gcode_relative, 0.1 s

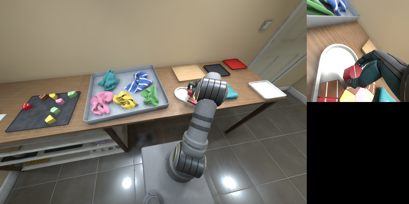R 531 -251 82, 0 -3 -100, 100 9 -1, 41, tips 12 11 105, 17 63 105, 3 64 105. Base. Head -10 52. Camera 14 145 678, 61 -11 -79, -17 -98 0

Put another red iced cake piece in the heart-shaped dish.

G91 G1 X0.0 Y0.0 Z0.0 A0.0 B0.0 C0.0 S26.0
